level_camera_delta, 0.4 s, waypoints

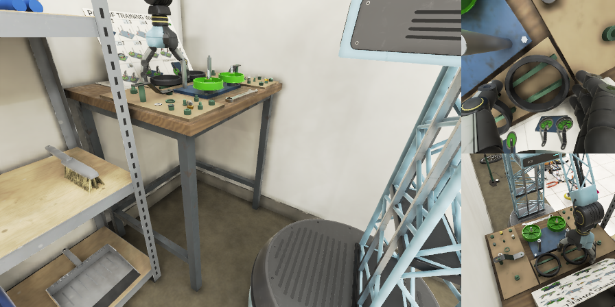R -254 168 923, 0 100 0, -94 0 -35, 140, tips 0 -83 176, 30 80 178, 0 80 178, -30 80 178. Base. Camera 1012, 2 49 87, 100 -3 0

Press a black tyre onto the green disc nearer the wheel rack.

R500500500500500500479t500512500i500487500m500488500r500487500
